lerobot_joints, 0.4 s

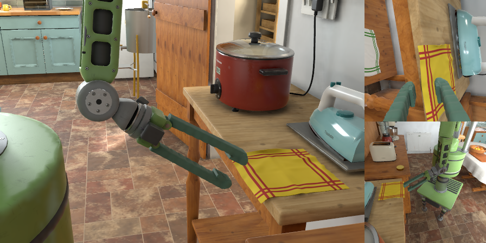R joints -11 60 133 -129 65 102, 584 -126 900, 59 -60 -54, 38 -38 84, 40. Torso joints 97. Camera -81 -431 1287, 78 50 -36, 54 -84 1
{"j1.pos": -11.3, "j2.pos": 60.3, "j3.pos": 133.0, "j4.pos": -129.2, "j5.pos": 65.4, "j6.pos": 102.3, "grip.pos": 29, "t1.pos": 97.0}

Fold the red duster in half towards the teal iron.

{"j1.pos": -8.1, "j2.pos": 62.3, "j3.pos": 130.0, "j4.pos": -131.8, "j5.pos": 65.2, "j6.pos": 100.9, "grip.pos": 29, "t1.pos": 96.9}
